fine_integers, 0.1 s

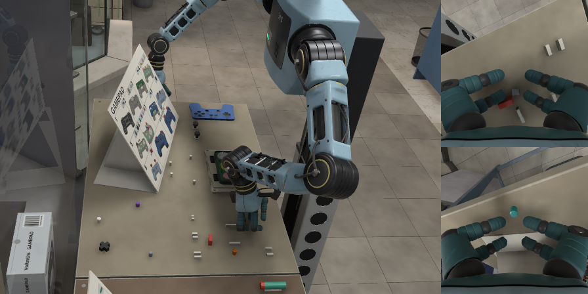R 424 -363 16, 9 23 -97, -94 33 0, 22, tips 19 -19 109, 19 19 109, -19 19 109, -19 -19 109. L 147 265 15, -34 15 -93, 42 91 0, 26, tips 19 21 109, 19 -21 109, -19 -21 109, -19 21 109. Base. Camera 520 1326 1069, -18 -79 -58, -98 13 12
42447,-36276,1572,-16939,23896,2076,2208,1859,-1910,10904,1857,1917,10930,-1857,1868,10936,-1857,-1931,10886,14673,26481,1466,-5889,-27051,-1106,2608,1860,2117,10887,1857,-2111,10918,-1857,-2144,10856,-1857,2150,10853,0,0,0

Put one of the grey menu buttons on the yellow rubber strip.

42442,-36285,1571,-16937,23893,2085,2227,1858,-1914,10898,1857,1954,10919,-1857,1876,10927,-1857,-1863,10960,14664,26445,351,-5887,-27063,-1099,2639,1860,2074,10877,1857,-2093,10845,-1857,-2163,10860,-1857,2169,10859,-4,-3,0
